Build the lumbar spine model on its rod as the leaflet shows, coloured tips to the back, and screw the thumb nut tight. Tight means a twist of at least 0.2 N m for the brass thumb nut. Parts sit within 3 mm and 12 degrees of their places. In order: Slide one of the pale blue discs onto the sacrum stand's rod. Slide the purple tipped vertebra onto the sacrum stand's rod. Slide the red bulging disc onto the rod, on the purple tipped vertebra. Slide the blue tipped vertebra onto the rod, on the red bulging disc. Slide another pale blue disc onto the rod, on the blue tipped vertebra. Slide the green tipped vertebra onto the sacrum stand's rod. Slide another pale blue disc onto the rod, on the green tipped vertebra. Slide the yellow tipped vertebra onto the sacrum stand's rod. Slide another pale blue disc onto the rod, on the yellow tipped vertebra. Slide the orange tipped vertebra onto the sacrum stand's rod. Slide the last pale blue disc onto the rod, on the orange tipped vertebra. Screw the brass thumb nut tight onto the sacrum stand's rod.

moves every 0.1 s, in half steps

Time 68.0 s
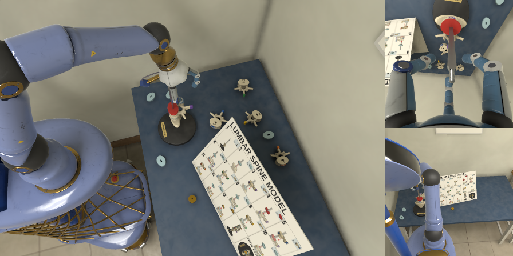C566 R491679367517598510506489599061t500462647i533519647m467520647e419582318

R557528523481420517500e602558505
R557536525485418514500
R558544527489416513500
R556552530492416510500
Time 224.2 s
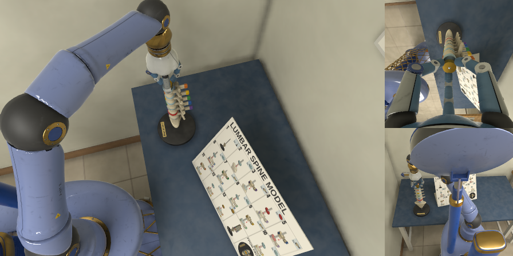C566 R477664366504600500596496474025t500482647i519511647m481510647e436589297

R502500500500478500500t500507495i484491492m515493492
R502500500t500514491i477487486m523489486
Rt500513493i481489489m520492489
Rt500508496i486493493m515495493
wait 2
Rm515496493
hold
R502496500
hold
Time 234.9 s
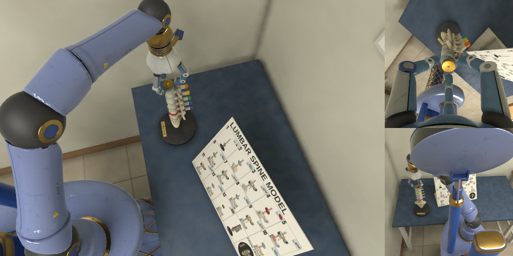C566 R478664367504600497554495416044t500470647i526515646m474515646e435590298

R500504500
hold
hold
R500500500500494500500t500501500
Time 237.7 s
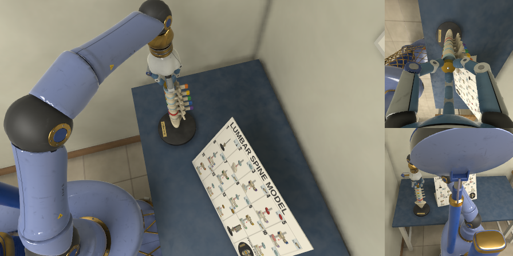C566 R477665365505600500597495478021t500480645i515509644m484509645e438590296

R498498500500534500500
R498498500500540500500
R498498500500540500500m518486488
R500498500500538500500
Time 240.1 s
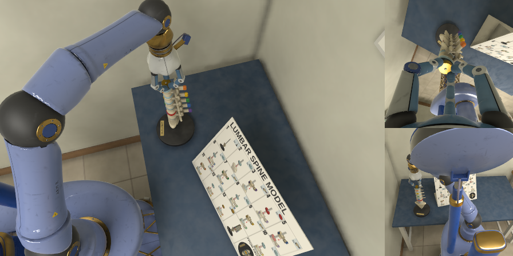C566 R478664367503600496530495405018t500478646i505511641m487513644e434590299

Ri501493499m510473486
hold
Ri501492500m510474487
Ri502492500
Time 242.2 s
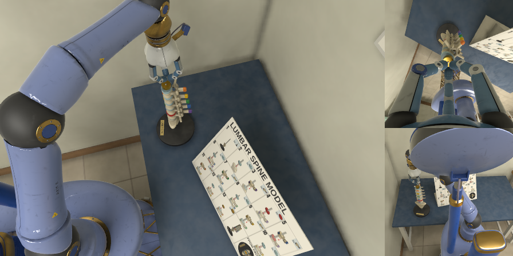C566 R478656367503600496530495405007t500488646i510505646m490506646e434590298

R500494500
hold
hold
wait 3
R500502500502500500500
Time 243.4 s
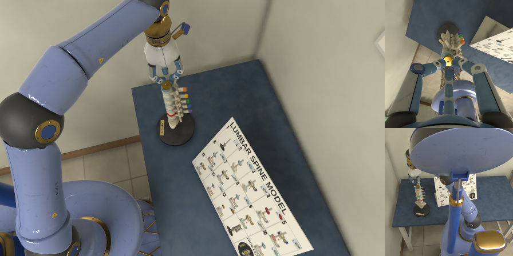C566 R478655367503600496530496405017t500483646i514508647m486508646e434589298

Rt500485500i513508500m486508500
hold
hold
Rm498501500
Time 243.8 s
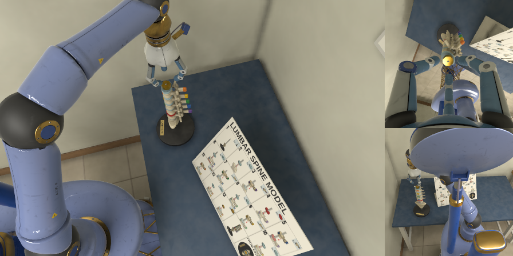C566 R478655367503600496530496405044t500470646i526515647m474515647e434589298

hold
hold
R500500498500482500500
R498502499500462500500
R497506497500442500500
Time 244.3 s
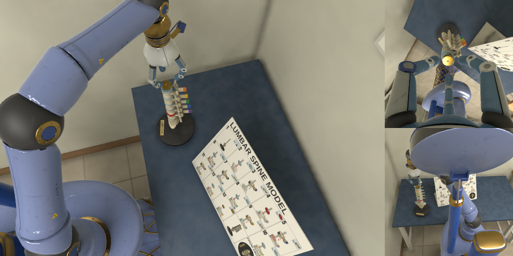C566 R478656367504600497548496412044t500470646i526515647m474515647e434589297

R497508497500426500500
R495508497500418500500
R495508495500418500500
R493508496498418500500
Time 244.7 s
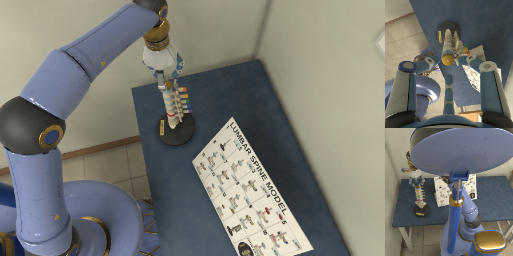C566 R476658365505600499590495456044t500470646i526515647m474515647e436588295

R495510497500424500500
R498518499500448502500
R497524497500472500500
R500526498500488500500
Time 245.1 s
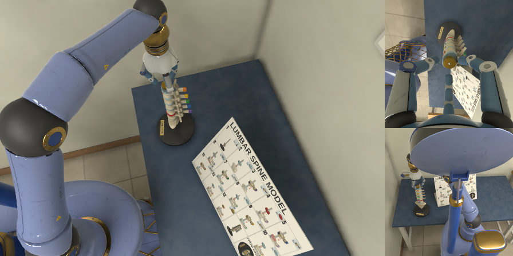C566 R475662364505600501599495489044t500470646i526515647m474515647e437588294

R500524500t500502500i498498500m502499500
R500514500t500508500i493496500m507496500
R500504500t500512500i490494500m510494500
Rt500512500i489494500m510494500
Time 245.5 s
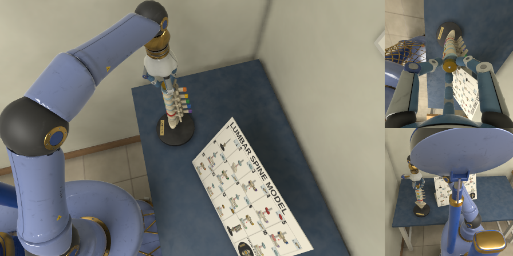C566 R475664364504600501599496489029t500480647i521512648m480511647e437588294

Rt500500499i498499498m501499499
Rt500501498i492496495m506497496
Rt500507495i485492491m513493492
Rt500512494i480489489m518490490
hold
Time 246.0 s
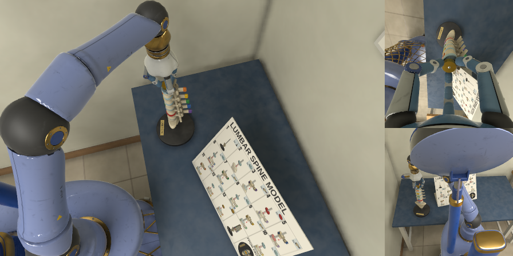C566 R476665364505600501599495489028t500481645i521512647m480511646e437588294

Rt500510495
hold
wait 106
R500496500
hold
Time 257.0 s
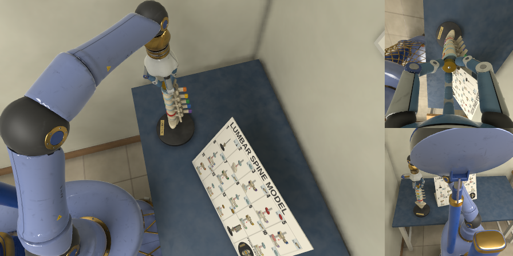C566 R476665364505600501599495489027t500481645i521511647m480511646e437588294

hold
hold
hold
hold
hold
hold
hold
R500496498
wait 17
R500498498
hold
hold
hold
hold
hold
hold
hold
hold
Rt500506497i485493492m513493493
Rt500498500i495498497m503499498
Rt500493502i502502500m497503500
Rt500492502i503503500m496503500
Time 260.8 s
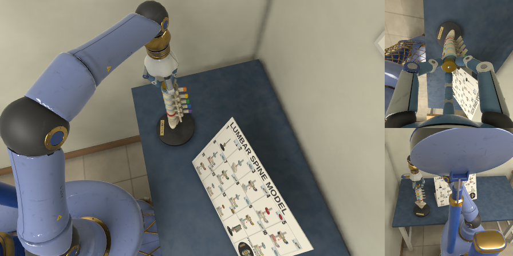C566 R476664364505600501599496489032t500476646i522512646m480512646e437588294

R500500500m495503501
R500500500t500498500
R500498500m499501500
R498496500t500503500i497499500m502499500
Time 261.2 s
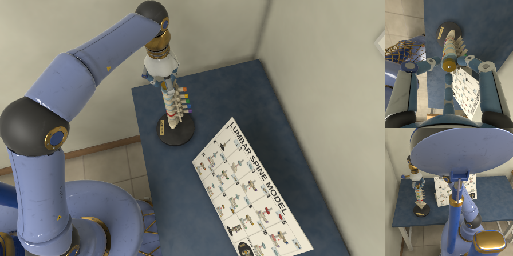C566 R476664364504600501599496489039t500473646i524514647m476514646e437588294

Rt500509500i492496500m507496500
R500498500t500512500i490494500m510494500
Rt500506500i495497500m505497500
Rt500502498i495497497m504498497
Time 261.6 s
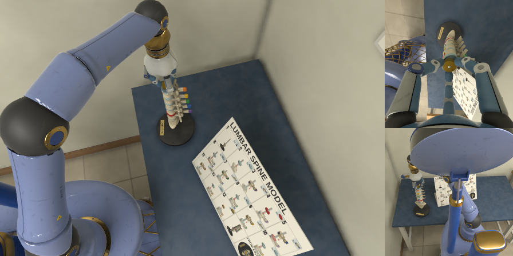C566 R475664364504600501599496489025t500481647i518511648m483510647e437588294

Rt500506496i490494494m508496495
Rt500508496i488493494m510495495
Ri489494495m509495496
Rt500507497
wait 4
R500496498
hold
hold
R500496498500520500500t500508496i488493493m510495495
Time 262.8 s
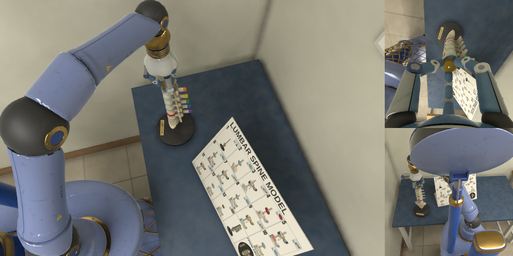C566 R476664364504600501599496487023t500481646i518510646m484509646e437588294

R500498498500540500500
R500498500500546500500i487493493
R500496500500544500500i486495493
R502498500500544500500t500509496i483496493m509491495
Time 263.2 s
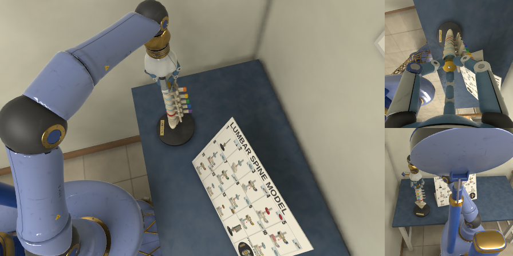C566 R475664365504600499589496455022t500482645i520506646m486512645e436588295

R502498500500546500500t500511495i481496491m510489493
R502498500500546500500t500513494i478496490m511487492
R500498498500544500500i478497490m511485492
R500498498500528498500i481497491m510484492
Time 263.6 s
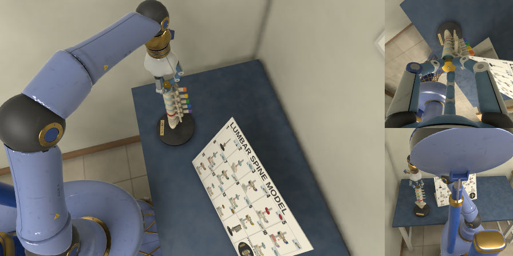C566 R476664366504600498570496429021t500481646i517506645m487513645e435589296

Ri481498491m509483492
hold
Ri481500492m508481492
R498498499500502500500
R498498499500514500500m508480492
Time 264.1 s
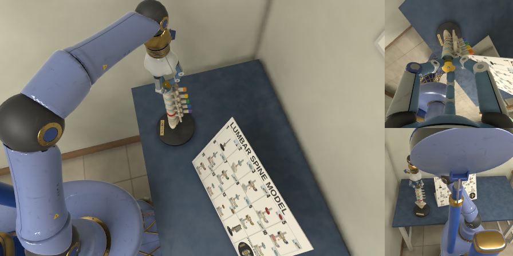C566 R476664366504600498569495427021t500481646i517506645m486513645e435589296

R498498499500528500500
R498500499500534500500i481501492m507478491
R498500499500532500500
R500498500500496500500
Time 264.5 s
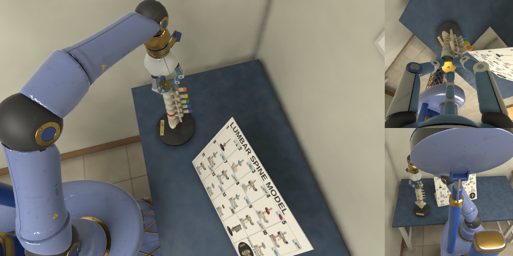C566 R476664366504600497552496414021t500482646i518507645m483508645e434589296

Rt501513493i479501491m511484491
Rt501513494m513488491
R500500498
Rt501512494m515489491
Rt501510495i485497493m512491493
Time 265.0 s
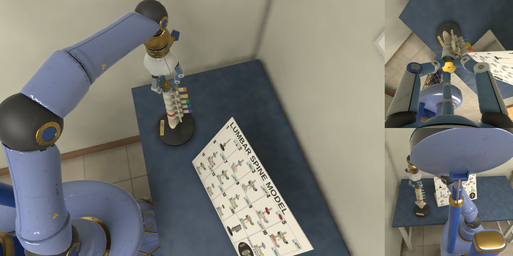C566 R476664366504600497558495419021t500482645i517508645m481505645e434589296

R500498498500496500500t500504498i494500498m505496498
R500498498500490500500t500499500i500501500m499500500
R501500498500488500500t500499500i501501500
R501500498500488500500t500498500i501501500m498501500
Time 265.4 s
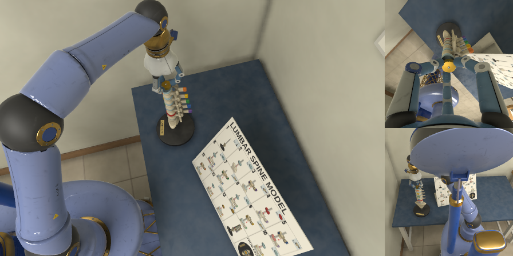C566 R476664366504600498564495423025t500480646i518509646m479506646e435589296

R500498498500488500500t500498500i501501500m498501500
R500496500500490500500
R500482500t500493500i506504500m495505500
R500466498t500487501i511508501m490509501
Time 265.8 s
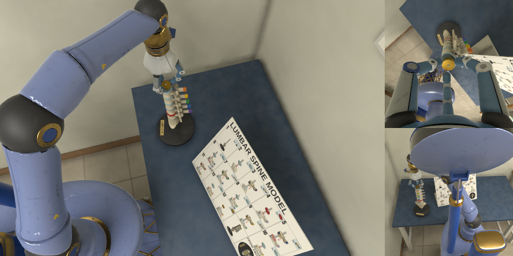C566 R476661366504600498568495427034t500474646i522511646m476509646e435588296

R493450487t500486501i512508501m490510501
R483440473m493508500
R466446453i505503500m497505500
R454462435i502502500
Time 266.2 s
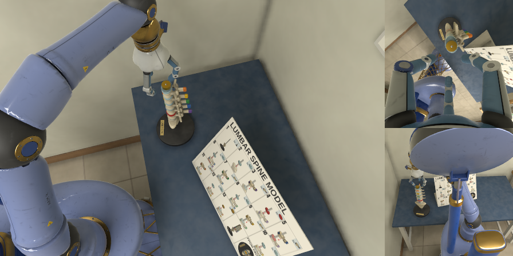C566 R471650358505600498568496427058t500463647i532518647m468518646e432584288

R451472425
R454476427
R464482443
R475488463
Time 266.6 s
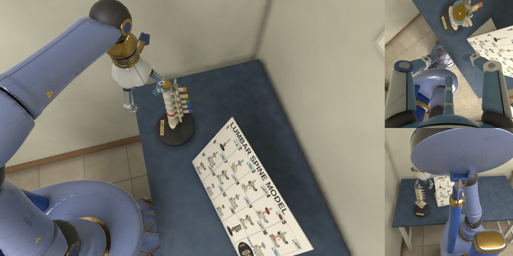C566 R462645344505600499568496427058t500463647i532519647m468519646e425577272

R488494482
hold
hold
R500500500
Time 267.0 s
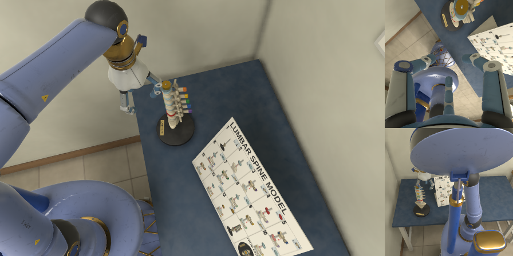C566 R461645343504600498568495427058t500463647i532519647m468519646e424576270

hold
hold
hold
R500502500
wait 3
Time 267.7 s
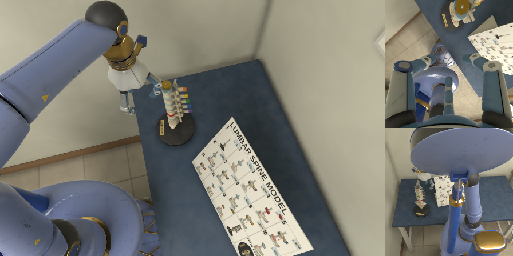C566 R461645343504600498568495427058t500463647i532519647m468519646e424576270

hold
hold
hold
hold
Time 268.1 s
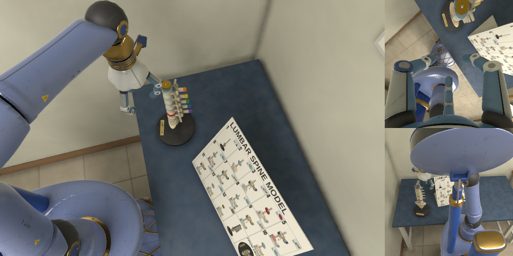C566 R461645343504600498568495427058t500463647i532519647m468519646e424576270

hold
hold
hold
hold
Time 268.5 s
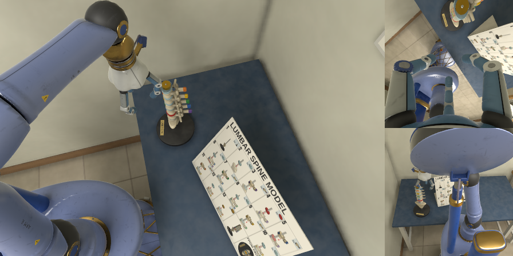C566 R461645343504600498568495427058t500463647i532519647m468519646e424576270

done
